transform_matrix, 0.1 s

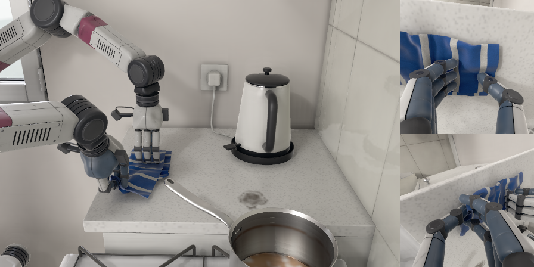R 628 -53 950, 7 50 -86, 16 85 51, 0, tips 0 -6 145, 23 -4 145, 0 11 149, -23 -5 145. L 684 124 929, -1 0 -100, -1 100 0, 35, tips 0 27 145, 23 -25 147, 0 -26 147, -23 -26 146. Camera 843 -807 1416, -2 91 -41, 100 2 0
right matrix: -0.985 0.158 0.067 0.628 0.170 0.848 0.501 -0.053 0.023 0.505 -0.863 0.950; gripper: 0.000; thumb: 0.000 -0.006 0.145; index: 0.023 -0.004 0.145; middle: 0.000 0.011 0.149; ring: -0.023 -0.005 0.145
left matrix: -1.000 -0.007 -0.011 0.684 -0.007 1.000 0.001 0.124 0.011 0.001 -1.000 0.929; gripper: 0.035; thumb: 0.000 0.027 0.145; index: 0.023 -0.025 0.147; middle: 0.000 -0.026 0.147; ring: -0.023 -0.026 0.146

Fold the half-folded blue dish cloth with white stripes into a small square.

right matrix: -0.985 0.160 0.063 0.628 0.170 0.848 0.501 -0.053 0.027 0.504 -0.863 0.949; thumb: 0.000 0.004 0.140; middle: 0.000 -0.001 0.145
left matrix: -1.000 -0.007 -0.009 0.684 -0.007 1.000 0.006 0.125 0.009 0.006 -1.000 0.926; gripper: 0.036; index: 0.023 -0.025 0.148; ring: -0.023 -0.026 0.147
